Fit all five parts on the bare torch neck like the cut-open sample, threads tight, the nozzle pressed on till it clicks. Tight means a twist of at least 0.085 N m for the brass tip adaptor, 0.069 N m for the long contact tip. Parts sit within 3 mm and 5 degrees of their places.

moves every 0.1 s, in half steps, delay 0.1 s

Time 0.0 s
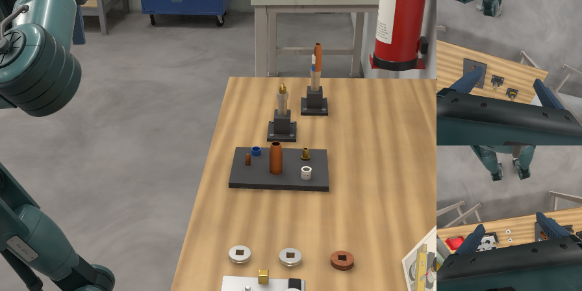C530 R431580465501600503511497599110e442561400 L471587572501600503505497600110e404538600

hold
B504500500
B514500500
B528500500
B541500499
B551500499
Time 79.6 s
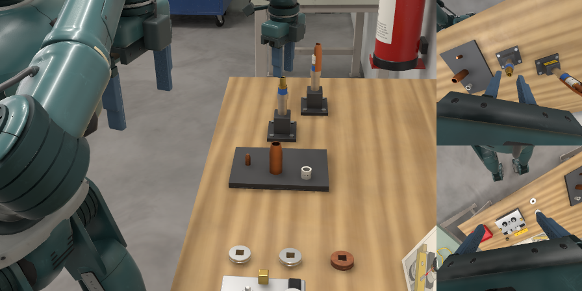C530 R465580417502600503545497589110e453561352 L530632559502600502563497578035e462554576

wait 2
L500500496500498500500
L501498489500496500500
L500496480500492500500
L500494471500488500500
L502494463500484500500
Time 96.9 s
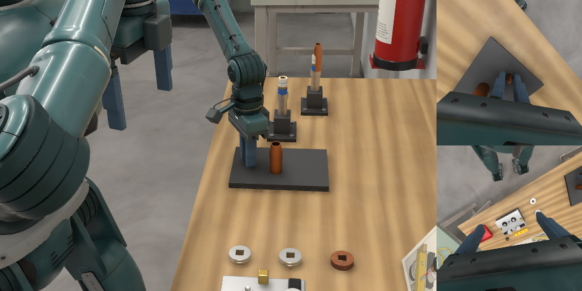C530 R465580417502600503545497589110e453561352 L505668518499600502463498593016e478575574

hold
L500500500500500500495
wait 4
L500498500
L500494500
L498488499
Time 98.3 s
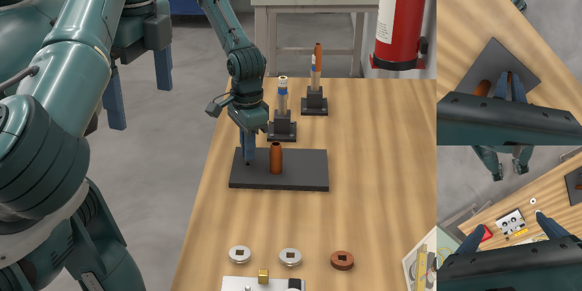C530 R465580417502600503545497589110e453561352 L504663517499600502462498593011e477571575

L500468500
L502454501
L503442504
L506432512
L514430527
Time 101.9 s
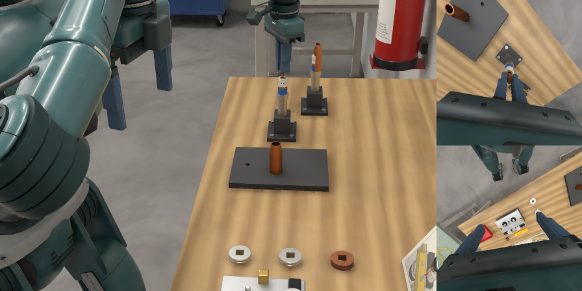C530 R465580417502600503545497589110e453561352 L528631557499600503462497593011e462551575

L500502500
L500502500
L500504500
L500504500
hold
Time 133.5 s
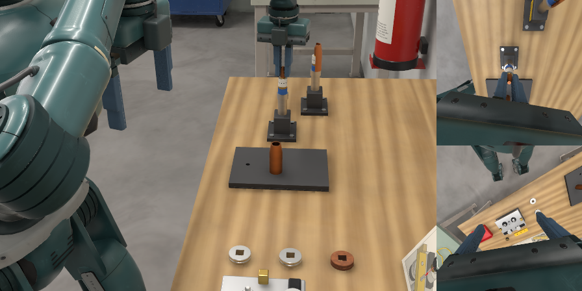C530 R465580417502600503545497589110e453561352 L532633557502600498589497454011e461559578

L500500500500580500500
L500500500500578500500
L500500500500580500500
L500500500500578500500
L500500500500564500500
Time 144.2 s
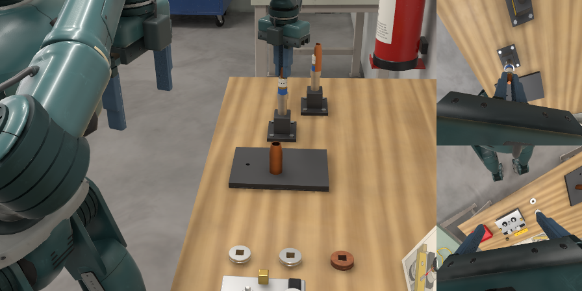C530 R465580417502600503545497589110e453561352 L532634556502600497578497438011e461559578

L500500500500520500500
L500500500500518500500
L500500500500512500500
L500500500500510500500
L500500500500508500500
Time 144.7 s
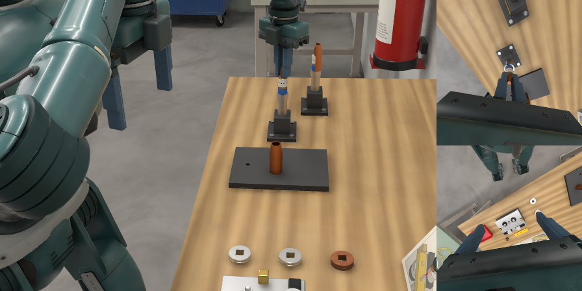C530 R465580417502600503545497589110e453561352 L532634556501600497569497428011e461559578

L500500500500508500500
L500500500500508500500
L500500500500508500500
L500500500500506500500
L500500500500506500500
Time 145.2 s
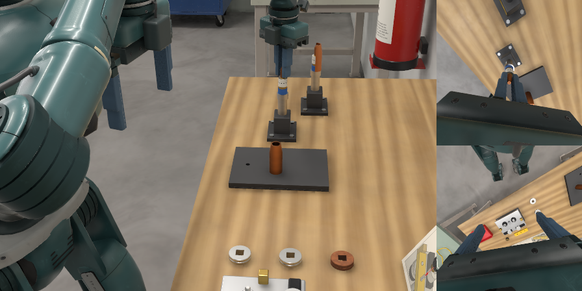C530 R465580417502600503545497589110e453561352 L532634556501600497564497423011e461559578

L500500500500510500500
L500500500500500500500
L500500500500494500500
hold
hold
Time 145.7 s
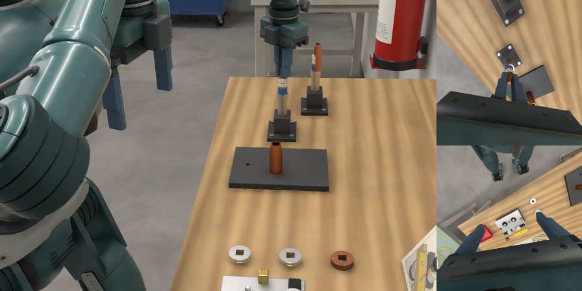C530 R465580417502600503545497589110e453561352 L532634556501600497563497422011e461559578

hold
L500500500500500500514
L500500500500500500508
hold
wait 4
L500496500500500500507
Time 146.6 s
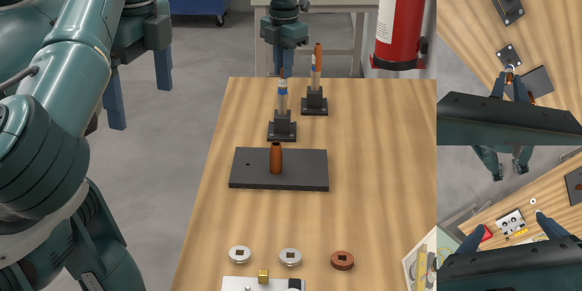C530 R465580417502600503545497589110e453561352 L532634556501600497563497422019e461559578

L500490500500500500514
L500480500
L500474500500500500509
L498472499
L498472499
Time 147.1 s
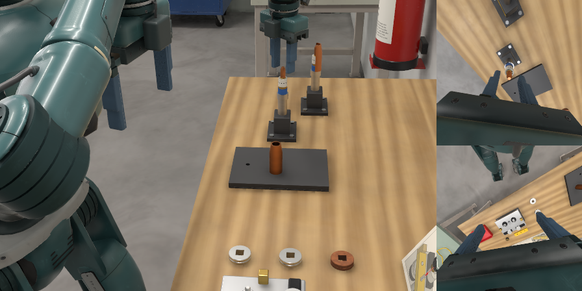C530 R465580417502600503545497589110e453561352 L532628556501600497563497422038e460558578

L498482499
hold
hold
L500498491
L498496481500500500503
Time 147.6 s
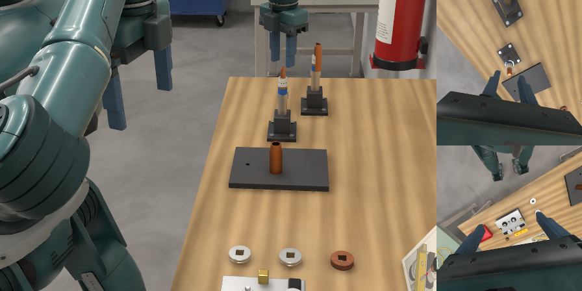C530 R465580417502600503545497589110e453561352 L532626555501600497563497422038e459558578

L496496467
L492496452
L489496439
L485498429
L483506419
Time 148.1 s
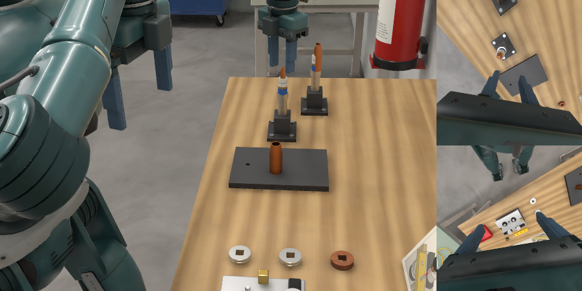C530 R465580417502600503545497589110e453561352 L529625541501600497563497422041e462560578

L483516415500500500503
L485526411
L486532412
L487538414
L487546421
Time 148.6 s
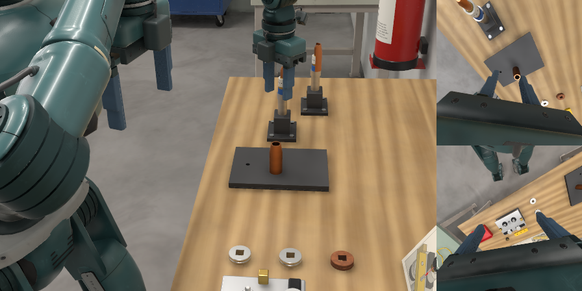C530 R465580417502600503545497589110e453561352 L526632517501600498563497422044e476573575

L491554440
L492562461
L495560482
L497552496
L500538500
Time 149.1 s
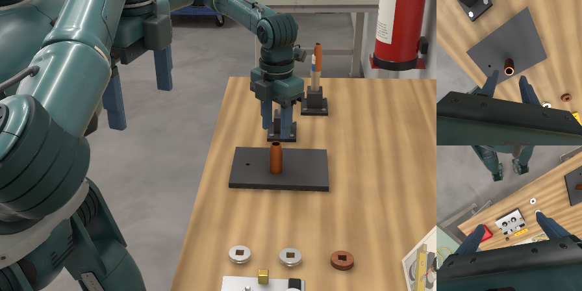C530 R465580417502600503545497589110e453561352 L524647508501600498563497422044e483585572

L500524500
hold
hold
L502500501
hold
hold
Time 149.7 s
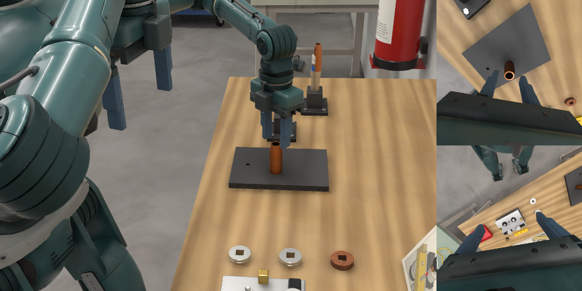C530 R465580417502600503545497589110e453561352 L524650508501600497563497422044e483586572

L500504500
L500512500500500500497
L499520502
L499528502
L500532500
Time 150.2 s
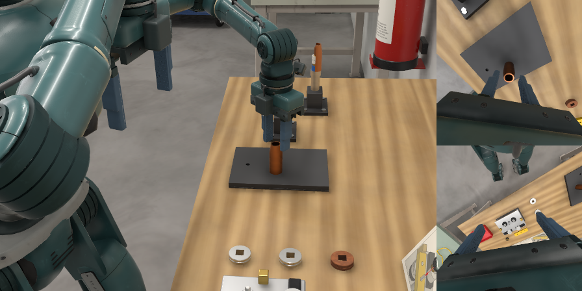C530 R465580417502600503545497589110e453561352 L524654508501600497563497422041e483587572

L500534500
L498532499
L498528499500500500497
L500522500
L502514501
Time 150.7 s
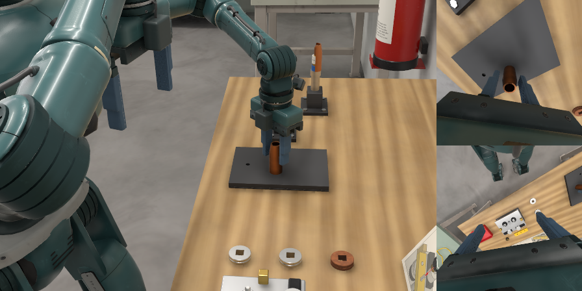C530 R465580417502600503545497589110e453561352 L524662508501600497563497422038e484590571

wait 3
L500500500
hold
hold
L500500500500500500495
hold
hold
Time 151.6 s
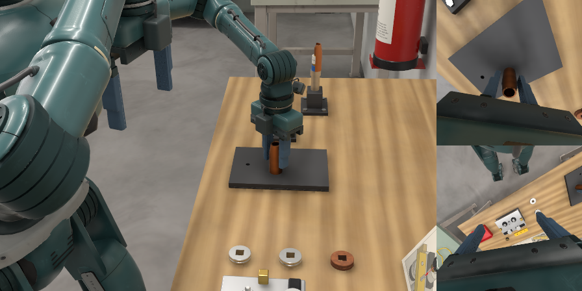C530 R465580417502600503545497589110e453561352 L524663508501600497563497422033e484591571

hold
L498500499500500500467
hold
L500500500
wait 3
L500494500
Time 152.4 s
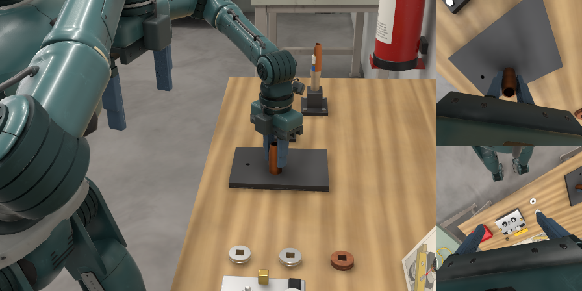C530 R465580417502600503545497589110e453561352 L524663508501600497563497422028e484591571

L500486500
L501472498
L501460498
L502448501
L501440503
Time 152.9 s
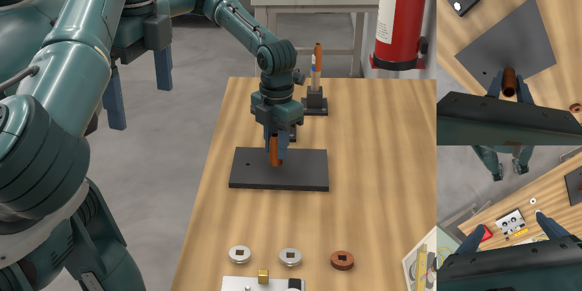C530 R465580417502600503545497589110e453561352 L524655508501600497563497422028e483587572

L501432507
L502426514
L503424526
L504424537
L508424548
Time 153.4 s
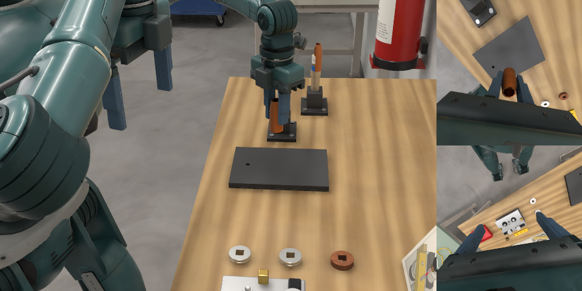C530 R465580417502600503545497589110e453561352 L525635514501600497563497422028e478576575

L509428555
L511436565e452448513
L512444572e450458512
L514454578e455462507
L515466580
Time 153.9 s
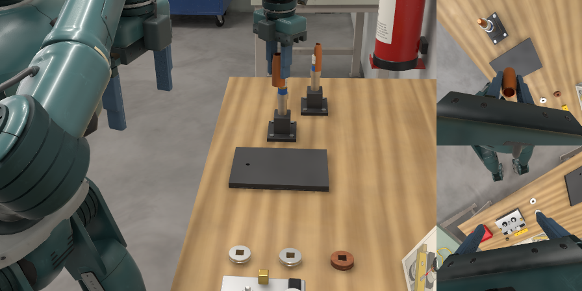C530 R465580417502600503545497589110e453561352 L528618532501600497563497422028e465563578

L516482578
L517494577
L515502571
L513506561
L508514548
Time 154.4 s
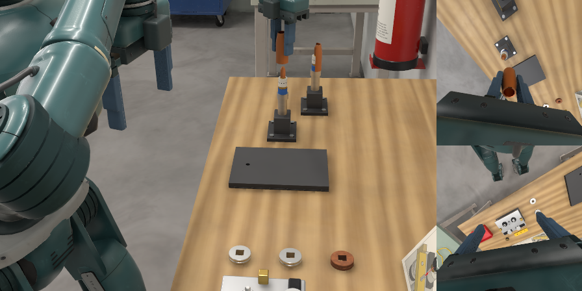C530 R465580417502600503545497589110e453561352 L532617551501600497563497422028e459558578

L505520536
L504518520
L502514505
L501510498
L501506498
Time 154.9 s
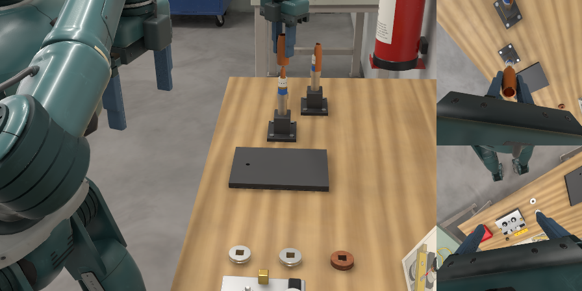C530 R465580417502600503545497589110e453561352 L532621556501600497563497422028e459558578

hold
hold
hold
L499500497
L499504497
L499506497
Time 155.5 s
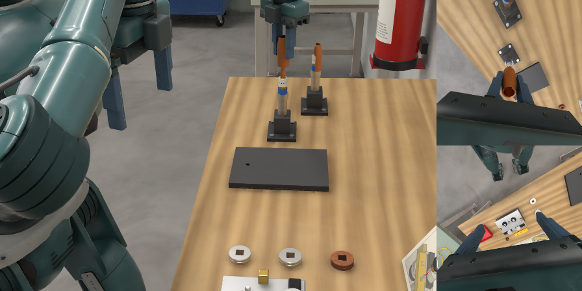C530 R465580417502600503545497589110e453561352 L532622556501600497563497422028e459558578

L498508499
L498510499
L500510500
L500510500
L500510500
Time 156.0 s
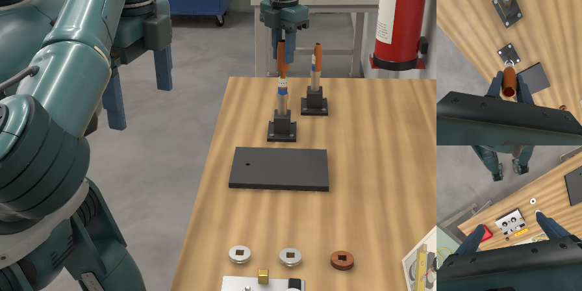C530 R465580417502600503545497589110e453561352 L532625556501600497563497422028e459559578

L501510498
L501510498
L501508498
L500506500
L499506502
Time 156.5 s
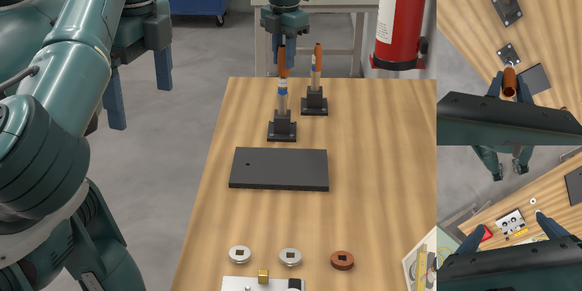C530 R465580417502600503545497589110e453561352 L532627555501600497563497422028e460559578

L499504502
L500502500
hold
L500500500
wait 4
L499500502
L499502502
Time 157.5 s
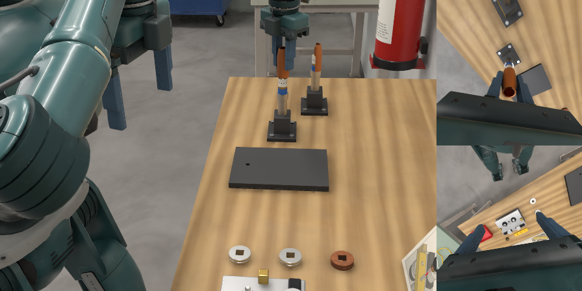C530 R465580417502600503545497589110e453561352 L532628556501600497563497422028e460559578

L500504500
L500504500
L500504500
L500504500
L500504500
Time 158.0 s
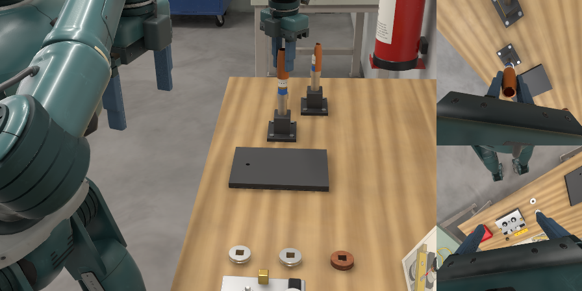C530 R465580417502600503545497589110e453561352 L532629556501600497563497422028e460559578

L500504500
L500506500
L499506502
L499506502
L500506500
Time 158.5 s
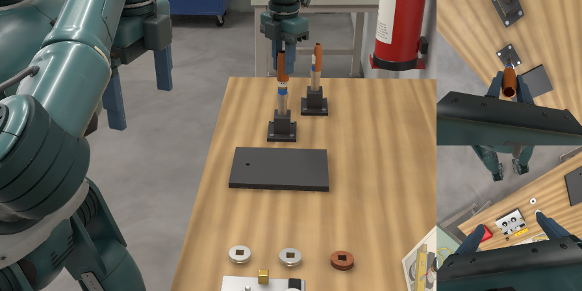C530 R465580417502600503545497589110e453561352 L532631556501600497563497422028e460560578

L499508497
L499508497
L500508500
L500506500
L500506500
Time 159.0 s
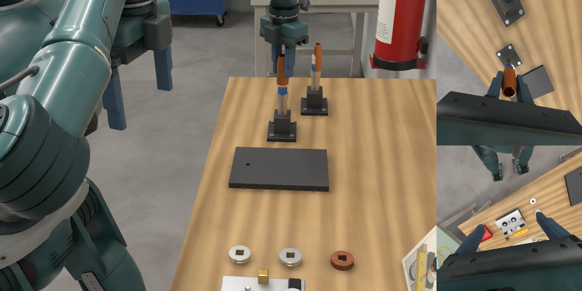C530 R465580417502600503545497589110e453561352 L532633556501600497563497422028e461560578

L500508500
L500508500
L500506500
L500506500
hold
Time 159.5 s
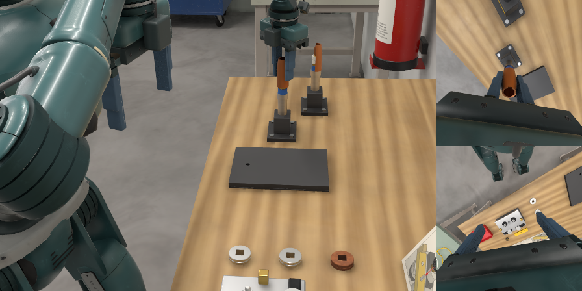C530 R465580417502600503545497589110e453561352 L532635556501600497563497422028e461560578

L500504500
L500504500
L500504500
L500504500
L500506500
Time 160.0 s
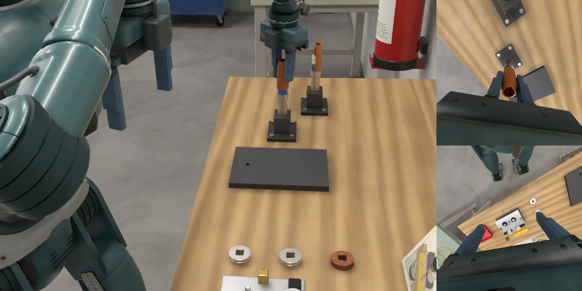C530 R465580417502600503545497589110e453561352 L532636556501600497563497422028e461560578

L499506502
L499506502
L500500500
hold
hold
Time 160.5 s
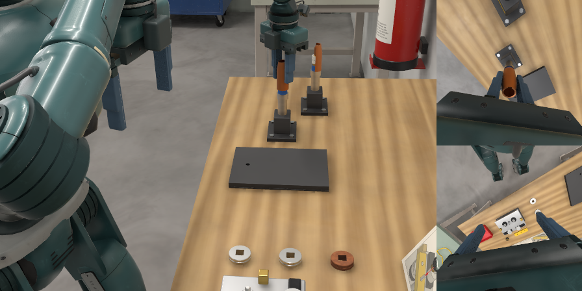C530 R465580417502600503545497589110e453561352 L532636556501600497563497422028e461560578

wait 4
L500500500
L500502500
L500504500
L500506500
hold
L500508500
L500510500
L500510500
L500512500
L500512500
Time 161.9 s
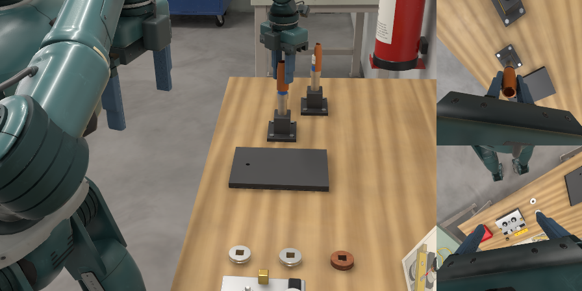C530 R465580417502600503545497589110e453561352 L532637556501600498563497422028e462561578

L500512500
hold
L500510500
L500512500
hold
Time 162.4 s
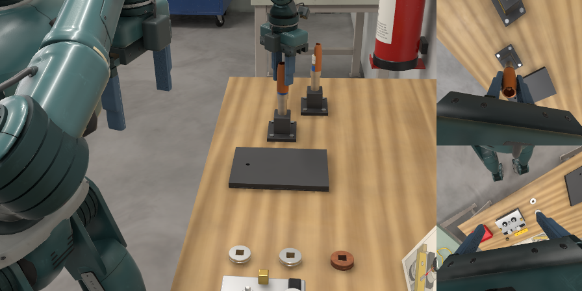C530 R465580416502600503545497589110e453561352 L532638556501600498563497422028e462561578

L500512500
L502514501
L502514501
L500514500
L500516500
L500516500
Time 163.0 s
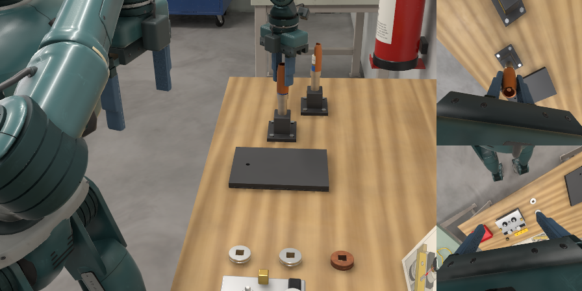C530 R465580416502600503545497589110e453561352 L532638556501600498563497422028e462561578

L500516500
hold
L502514501
L502514501
hold
L500516500
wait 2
L500512500
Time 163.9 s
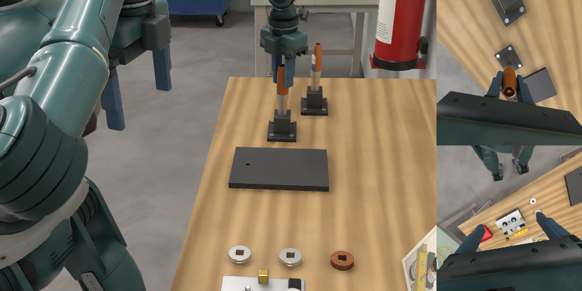C530 R465580416502600503545497589110e453561352 L532639556502600498563497422028e462561578

L500510500
L500506500
L500504500
L500502500
L500500500
hold
L500498500
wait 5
L500500500500500500527
hold
hold
